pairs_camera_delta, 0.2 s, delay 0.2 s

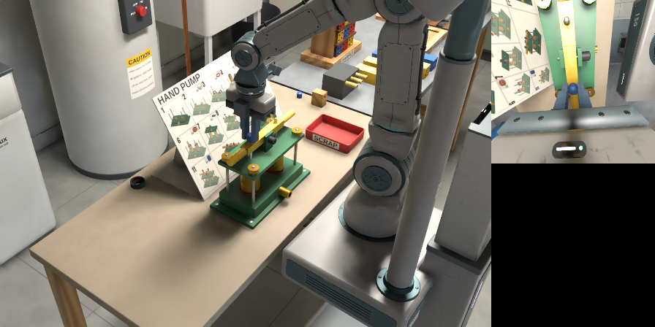R 11 -68 1313, 0 79 62, 81 36 -46, 17. Base. Camera 965, 0 -79 -61

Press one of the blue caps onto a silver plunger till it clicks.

position x=+0 y=+7 z=+6 grip=-16 | base forward=+0 left=+0 turn_left=+0.0
